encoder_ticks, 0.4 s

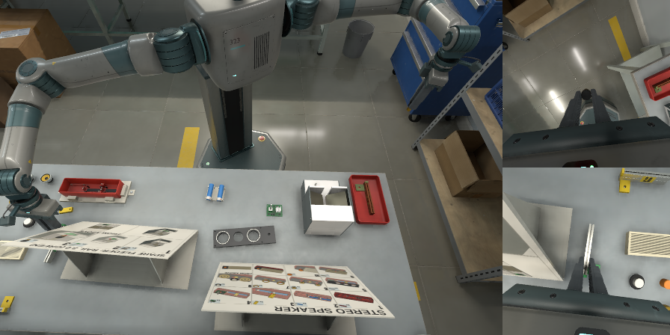R joints 104 116 -114 91 -99 64 -167, 261 -837 30, 21 -14 -97, -58 -81 -1, 12. L joints 81 76 -72 109 91 -100 72, 504 492 190, 0 0 -100, 63 -77 0, 24. Torso joints 668. Base. Camera 823 -392 919, -45 25 -86, 50 87 0
3232,3370,749,3078,917,2775,147,12,2970,2908,1229,3287,3082,915,2873,24,668,0,0,2048

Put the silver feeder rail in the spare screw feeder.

3226,3391,827,3111,915,2847,147,0,2970,2870,1228,3280,3073,915,2827,15,670,0,0,2048
